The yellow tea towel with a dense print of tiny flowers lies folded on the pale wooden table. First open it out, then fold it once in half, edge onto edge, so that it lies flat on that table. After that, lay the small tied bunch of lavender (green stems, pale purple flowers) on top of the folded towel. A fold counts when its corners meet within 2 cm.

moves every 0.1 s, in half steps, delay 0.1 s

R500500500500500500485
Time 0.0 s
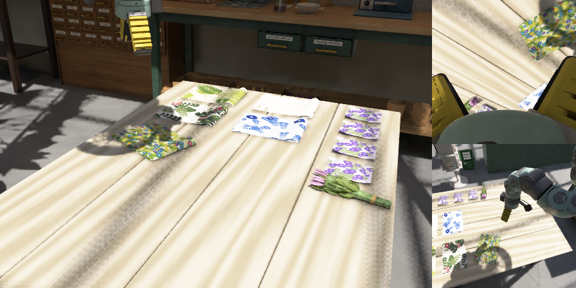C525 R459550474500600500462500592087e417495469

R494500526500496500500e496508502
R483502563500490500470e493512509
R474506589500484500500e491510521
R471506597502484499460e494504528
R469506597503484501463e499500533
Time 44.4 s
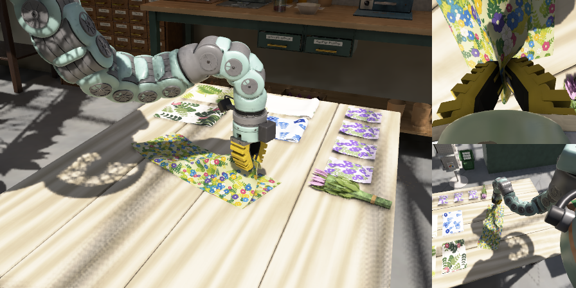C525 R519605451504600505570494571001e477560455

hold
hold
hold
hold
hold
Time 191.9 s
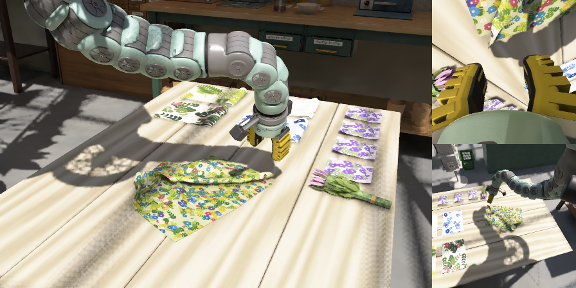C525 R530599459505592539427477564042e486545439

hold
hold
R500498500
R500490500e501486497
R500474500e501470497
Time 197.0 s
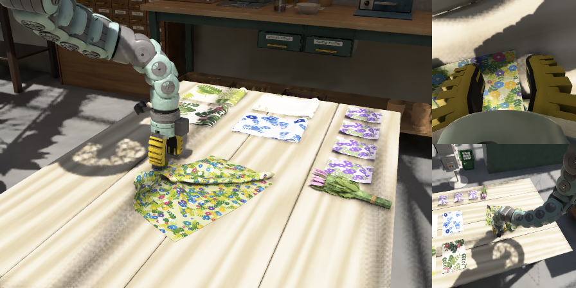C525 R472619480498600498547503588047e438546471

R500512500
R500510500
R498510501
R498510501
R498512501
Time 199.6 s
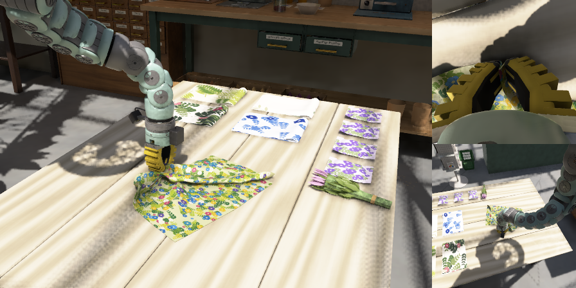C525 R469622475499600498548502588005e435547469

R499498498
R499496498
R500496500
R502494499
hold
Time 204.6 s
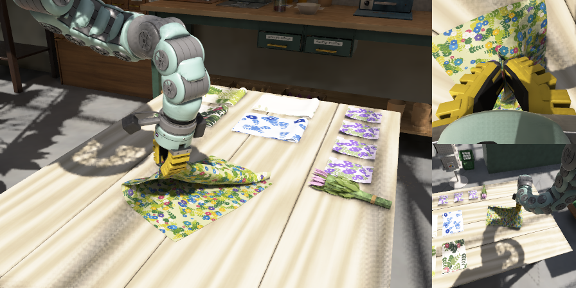C525 R478597429476594523448467579002e462540446

hold
R501500502
hold
hold
hold
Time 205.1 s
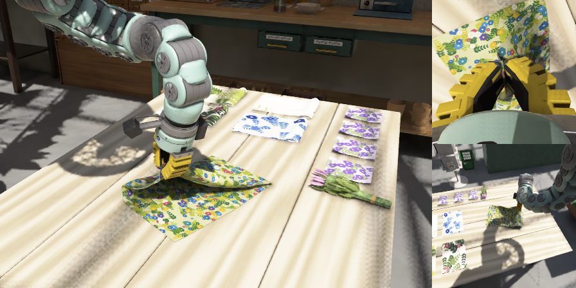C525 R478597429476594523448467579002e462540446

hold
hold
hold
hold
hold
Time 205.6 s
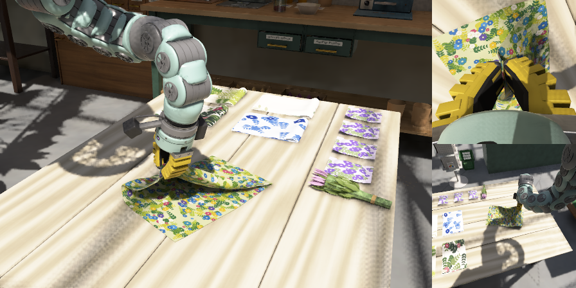C525 R478597429476594523448467579002e462540446

hold
hold
hold
hold
hold
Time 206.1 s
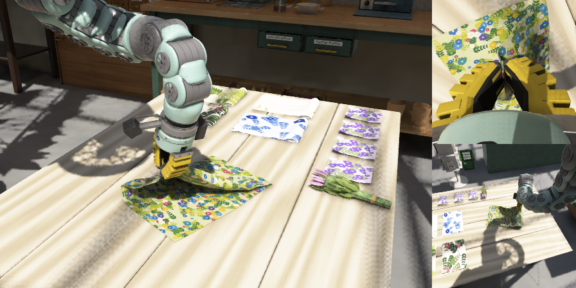C525 R478597429476594523448467579002e462540446

hold
hold
hold
hold
hold
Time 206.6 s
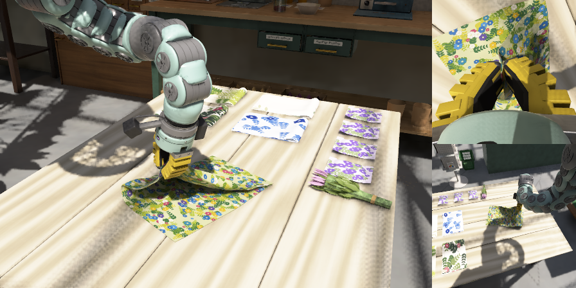C525 R478597429476594523448467579002e462540446

hold
hold
hold
hold
hold
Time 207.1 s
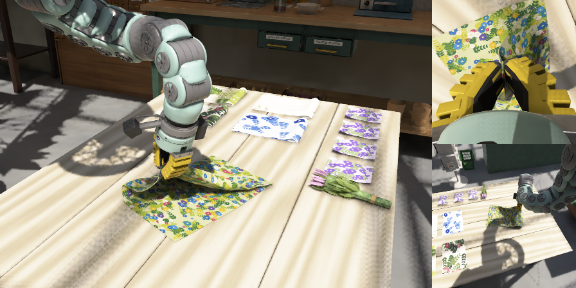C525 R478597429476594523448467579002e462540446

hold
hold
hold
hold
hold
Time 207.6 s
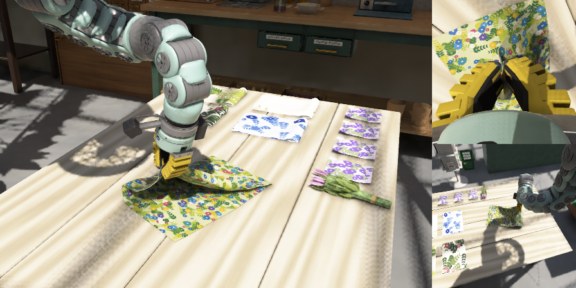C525 R478597429476594523448467579002e462540446

hold
hold
hold
hold
hold
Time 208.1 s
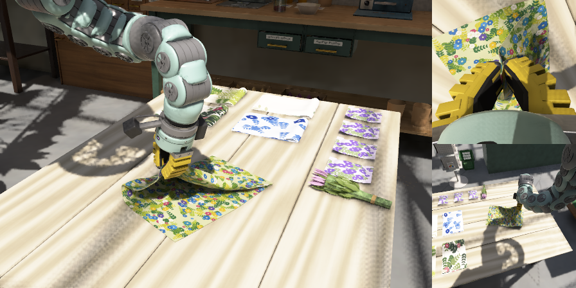C525 R478597429476594523448467579002e462540446

hold
hold
hold
hold
hold
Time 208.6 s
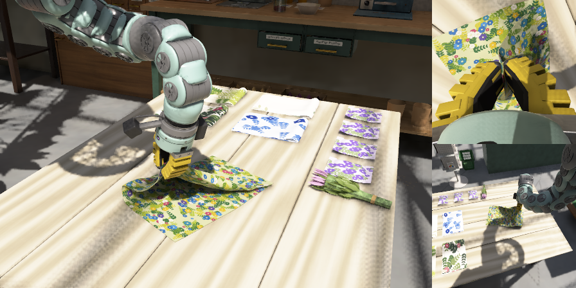C525 R478597429476594523448467579002e462540446

hold
hold
hold
hold
hold
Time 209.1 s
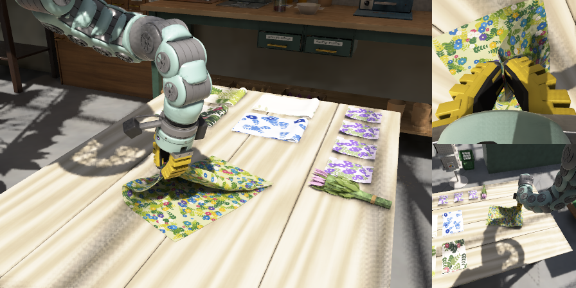C525 R478597429476594523448467579002e462540446

R506522478506486500500e517506473
R513546458514472498500e532514441
R515558448516472498500e531518424
R512558456513478499500
R510558466508486499500
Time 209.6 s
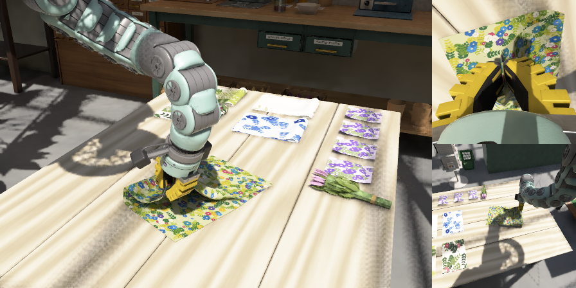C525 R480608420470591528435460565002e468544432

R507556475504494498540
R504540488502500499500
R500516496
R502500495
R502494499
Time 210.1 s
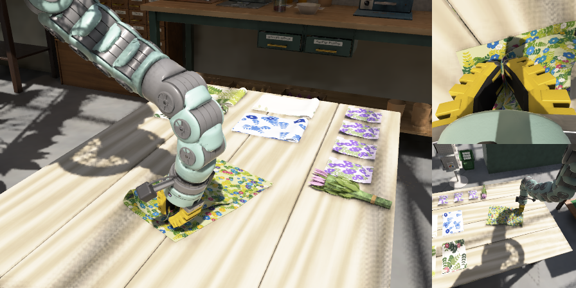C525 R480616417469591529434458562009e468547423

R501494497
R505492496
R507488491
R512482488
R514472486
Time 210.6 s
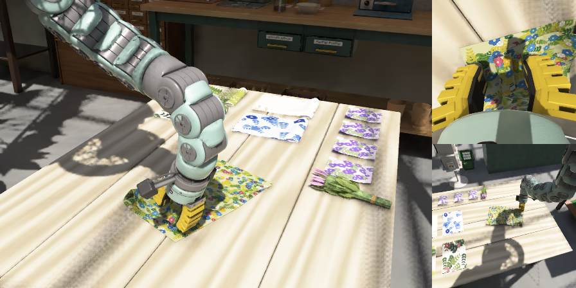C525 R482613415469591529434458562041e469545423

R515458485
R512442486
R511434489e518462517
R506450493e516466513
R503476497
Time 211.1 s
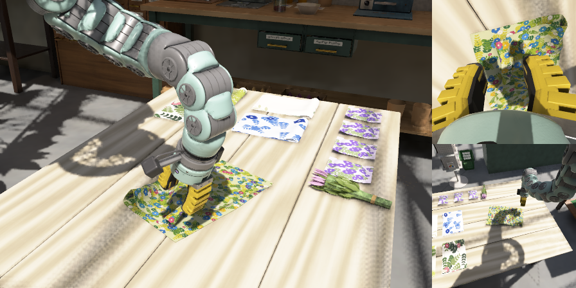C525 R485599412471591529434459563041e473538425

R498496501
hold
R500500500500500500494
R499504507495510498500
R499508518490522496489e492494534
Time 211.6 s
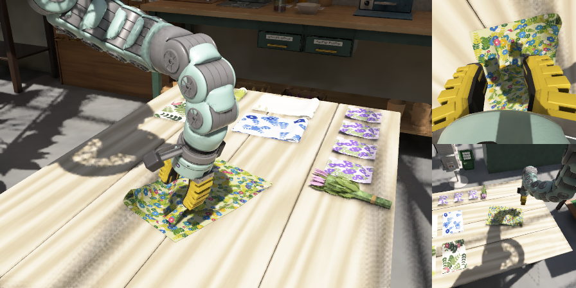C525 R485599412471591528435460565040e473538426

R499512529487530495500
R501512528485532495492
R498514527483534496500
R497514525483534496493
R498514527484532493500
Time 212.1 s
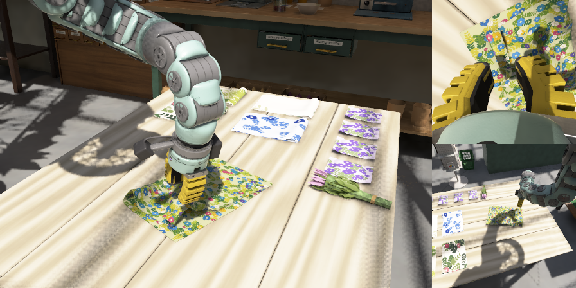C525 R485603420482596522455472585023e469537438

R498512527484532493493e472508548
R498512527484532493500e469512545
R497514525482532494492e468510543
R497514525485532495500e469508539
R498514522484532493494e470508536
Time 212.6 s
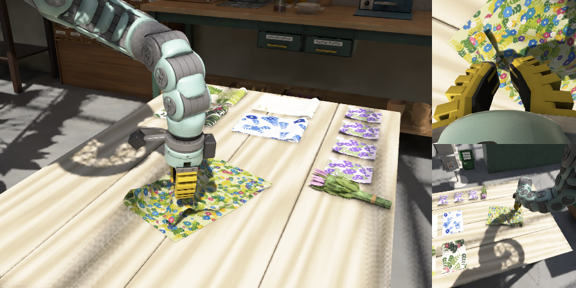C525 R485606426493599512480487597013e462539449

R499512520484532493500e469508535
R499512520482532494500e470508532
R498518522485528495500e475508528
R499526529490522496500
R501534528494514496500
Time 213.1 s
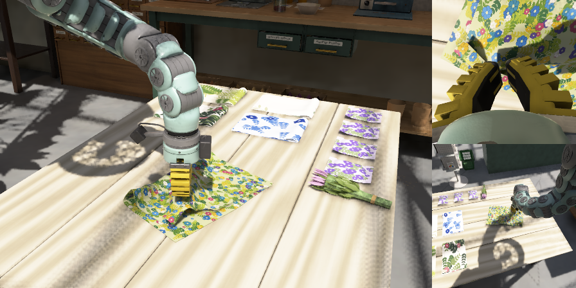C525 R485611432499600500505500600008e455541457

R502540525497506499503
R500530515500500500503
R500512506500500500497
hold
R502500499501500497493
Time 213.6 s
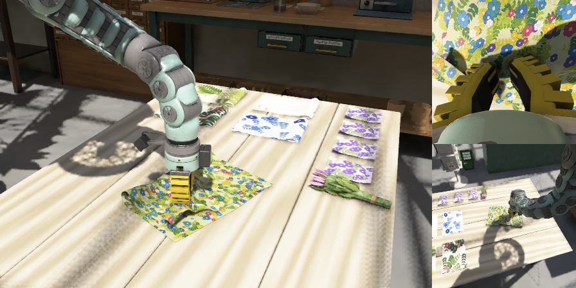C525 R485616436499600498508502600012e454544457

hold
hold
hold
hold
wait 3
R500504500
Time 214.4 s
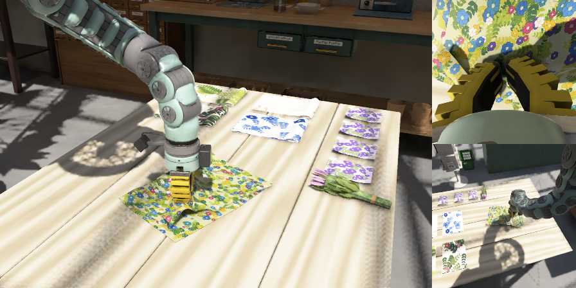C525 R485617435500600499508501600006e454544457

R500506500
R500506500
R500506500
R500508500
R500510500
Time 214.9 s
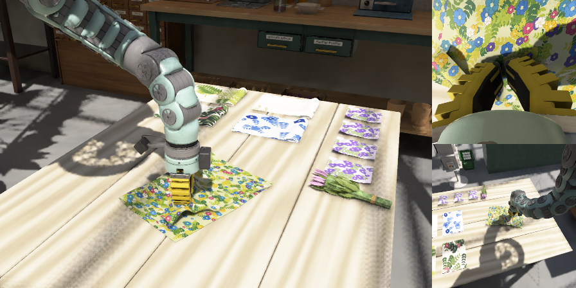C525 R485618435500600499508501600006e454545456

R500510500
R500512500
R500512500
R500512500
R501510502
